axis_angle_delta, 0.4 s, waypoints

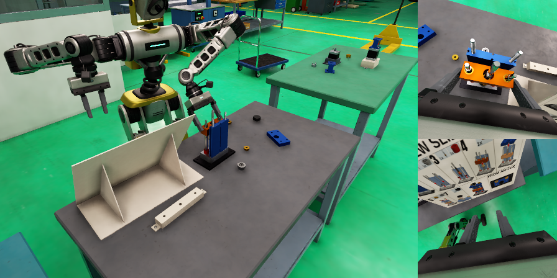R 377 -366 293, 14 0 -99, 0 -100 0, 40. L 469 29 160, 63 13 -76, 20 -98 0, 108. Base. Camera 1233 -534 703, -68 49 -55, 59 81 0

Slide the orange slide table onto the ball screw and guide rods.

right position: 0.0 0.0 0.0
left position: -0.1 0.0 -1.5; rotation: -0.28 -0.84 -0.47 0.1; gripper: 9.8
